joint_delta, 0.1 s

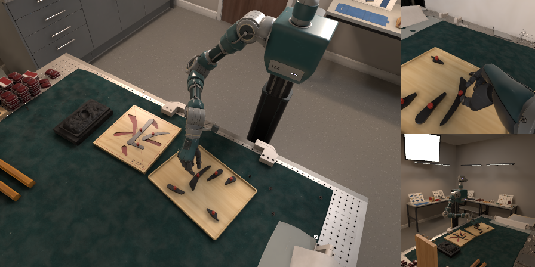R joints 3 38 -24 110 28 -49 45, 500 -135 859, 9 40 -91, 99 -7 7, 13, tips 15 27 124, 15 67 125, 6 43 74, -10 40 66, -21 39 59. Torso joints 782. Base. Camera 1005 107 1811, -56 -26 -78, -50 86 7

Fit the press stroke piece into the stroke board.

R502485491483486506497501t500500500i500499500m500500500r500500500l500500500 B500500500
